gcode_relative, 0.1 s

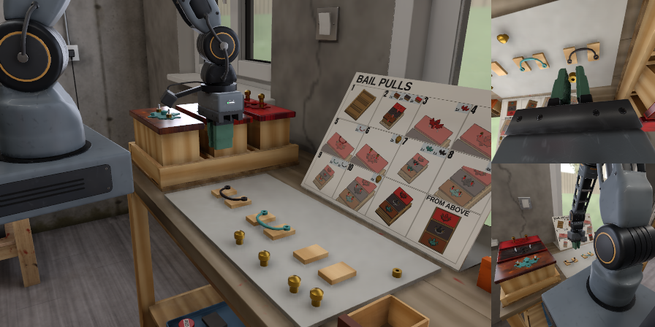R 366 -108 148, 0 -1 -100, 11 99 -1, 13. Base. Camera -81 -795 376, 56 76 -32, 80 -60 0

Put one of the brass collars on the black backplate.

G91 G1 X10.7 Y21.0 Z16.6 A-0.2 B0.4 C0.5 S0.0
